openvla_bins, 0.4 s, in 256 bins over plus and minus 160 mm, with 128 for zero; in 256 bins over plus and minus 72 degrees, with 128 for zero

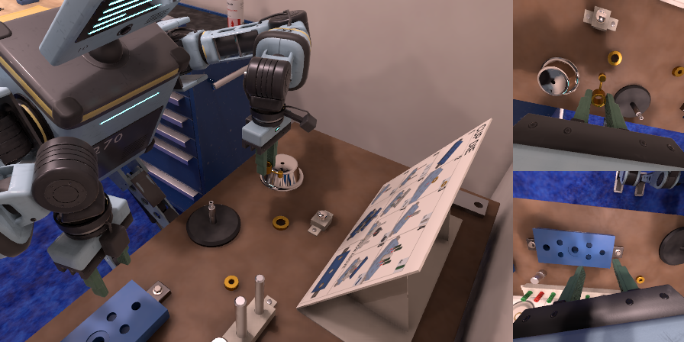R -229 161 570, 0 75 66, 32 -62 72, 50. L 22 -13 795, 0 75 66, -59 53 -61, 24. Base. Camera 638, 0 -75 -66

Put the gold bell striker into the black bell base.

128 128 128 128 128 128 117 78 143 106 128 128 128 1 128 128 128
